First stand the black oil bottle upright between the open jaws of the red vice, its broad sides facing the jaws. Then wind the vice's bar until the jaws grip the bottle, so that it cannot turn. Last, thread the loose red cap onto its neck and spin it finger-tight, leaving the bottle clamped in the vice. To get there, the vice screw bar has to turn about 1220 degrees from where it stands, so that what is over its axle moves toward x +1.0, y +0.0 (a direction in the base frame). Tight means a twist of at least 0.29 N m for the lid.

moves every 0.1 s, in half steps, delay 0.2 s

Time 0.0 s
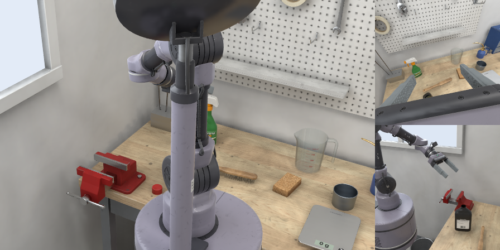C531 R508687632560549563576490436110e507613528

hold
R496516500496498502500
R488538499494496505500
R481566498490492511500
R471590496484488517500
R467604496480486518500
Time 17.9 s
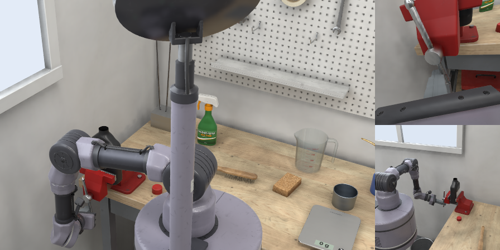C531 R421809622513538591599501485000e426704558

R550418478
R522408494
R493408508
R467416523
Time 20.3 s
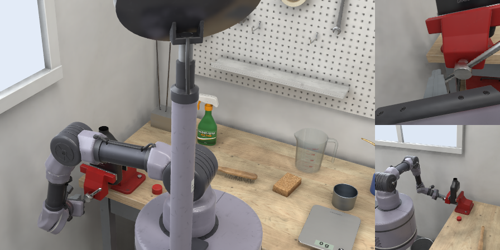C531 R409804630514538591599501484000e427704560

R567508468
R569492467
R558484472
R539484484
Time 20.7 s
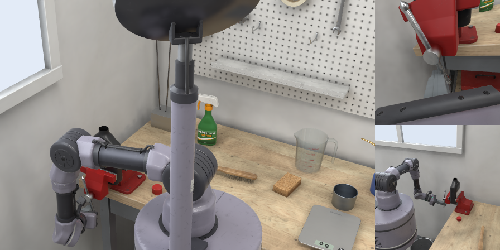C531 R423808622513539591599501485000e426703559

R526486490
R523486493
hold
hold
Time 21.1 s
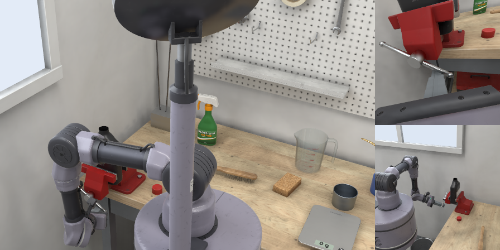C531 R427806620513539591599501486000e426700559

hold
R506494484
R496492469
R490480447
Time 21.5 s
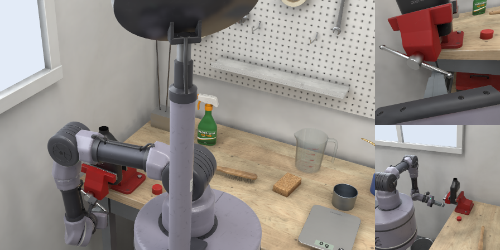C531 R428805620513539591599501486000e426700558

R487470435
R500470445491504495500
R517468456479510493500
R531468472472512491500
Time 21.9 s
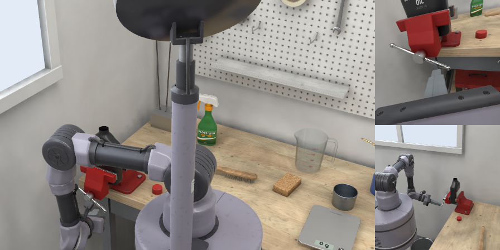C531 R426800608514541590599500484000e423693548

R539470488467514491500
R545474505464514490500
R548476512463514491500
R553476512463514493500
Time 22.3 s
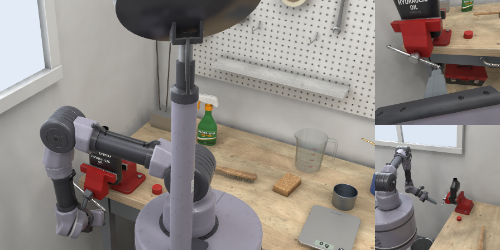C531 R432794605523557579597491478000e428675552

R555476513464512495500
R556474520462512496500
R561472526462512498500
R565472529461510503500
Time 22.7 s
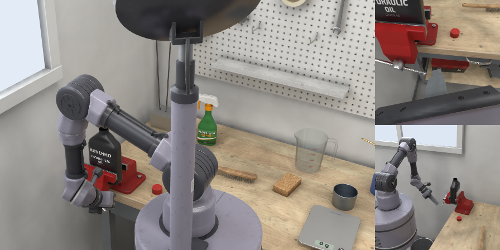C531 R443789609532574559594480474000e440659565

R567472532463510507500
R570472540467508509500
R572474548468506513500
R564474556476506514500
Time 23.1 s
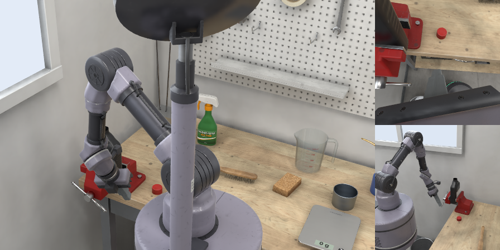C531 R457783616533588534593475473000e460646578

R554476561480506514500
R544478563484506512500
R535478568485504514500
R525482575484504519500
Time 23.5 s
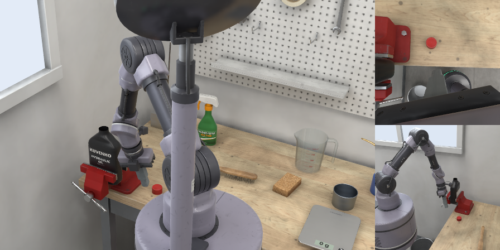C531 R471778629524596516594481473000e478642587

R519484577485502520500
R511488565487500519500
R505490547493500517500
R501496524496500511500
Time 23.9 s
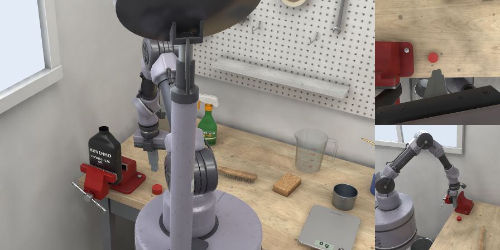C531 R477774646511599504596491472000e489646594

R500498509
hold
hold
R502518499502500499540
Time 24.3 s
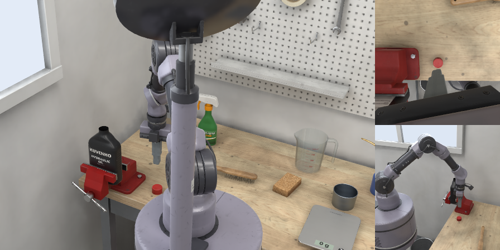C531 R477773651504600501596496472000e491648596

R504538498500500500540
R502550499500500500540
R502556499502500499540
R501556497502500499540
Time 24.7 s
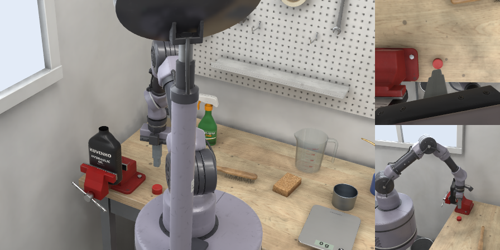C531 R478778650504600501596496472008e491652599

R501554497500500500524
R500556500
R501556502
R498548501
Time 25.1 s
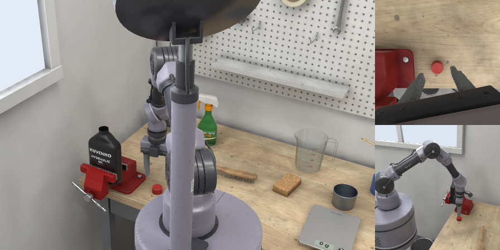C531 R478790650505600500596495472064e490661604

R498540501
R499532498
R503526496
R502514499
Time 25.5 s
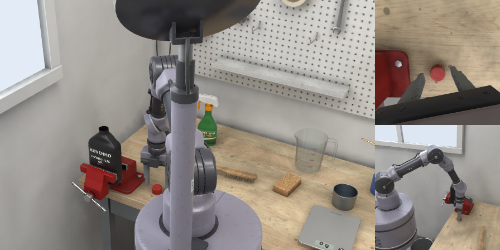C531 R478801650505600500596495472064e489668607

hold
R500500500
hold
R500500500500500500460
R500500500500500500460
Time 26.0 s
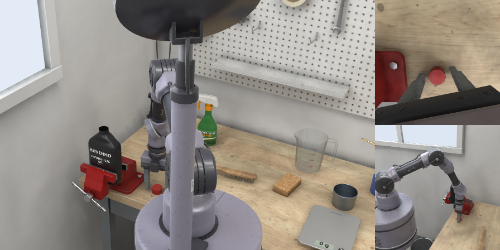C531 R478803650505600501596496472064e489669607

R500500500500500500460
hold
R500500500500500500460
R500500500500500500490
R500496500500500500490
R502480499500500500490
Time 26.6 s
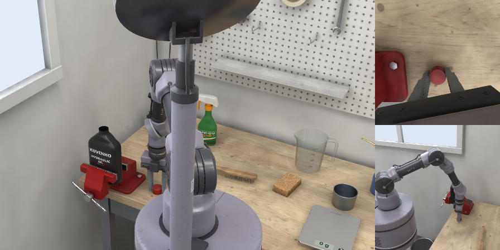C531 R478803650505600501596496472038e489669607

R499458498
R494428496502498499500
R486408494503498501500
R478402486503498501500
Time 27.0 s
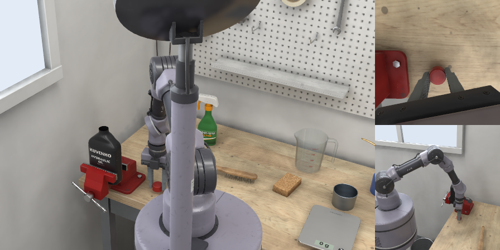C531 R478797650505600502596496472038e489661604

R472404483503496501500
R469402482504496503500
R465400479505496502500
R463402478506496504500
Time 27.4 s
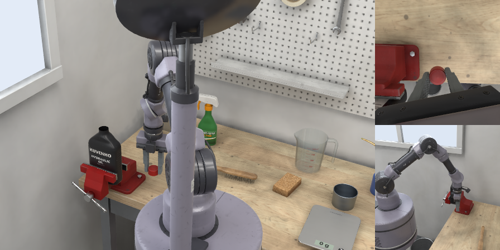C531 R473775647504600506597498474038e488644593

R456406477506496504500
R453410476506494504500
R449412473509494505500
R443412479510494506500
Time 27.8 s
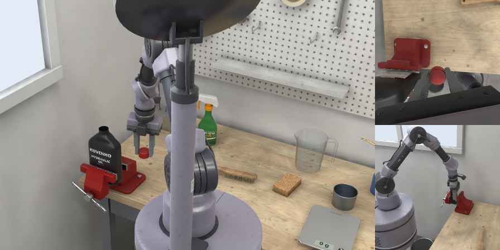C531 R464754642501599513597502477038e488631578

R439416483508492507500
R427428491508492507500
R418446495508492507500
R428466499505492506500
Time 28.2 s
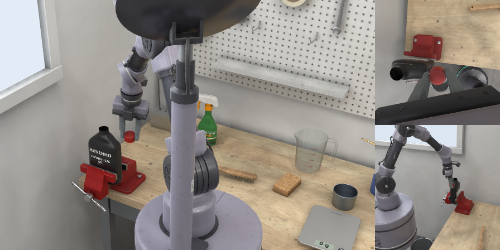C531 R452735637496598520598508483038e488623565

R447480501503492505500
R472490502
hold
R498500501501500502500
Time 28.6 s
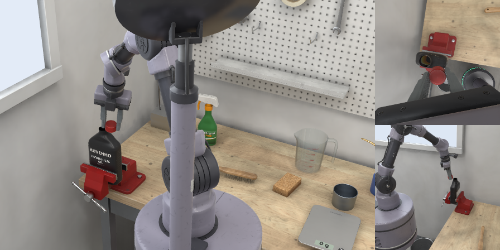C531 R438728636492597523599511489038e485623563

hold
hold
R497500508
R493502517
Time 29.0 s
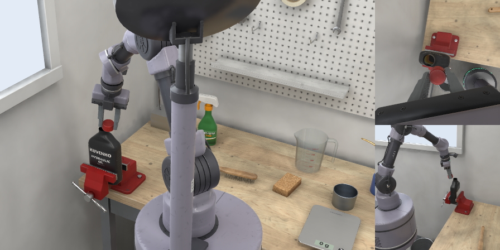C531 R438728637491597524599512489038e485623563

R486510527
R482516531
R479514530
R479510526
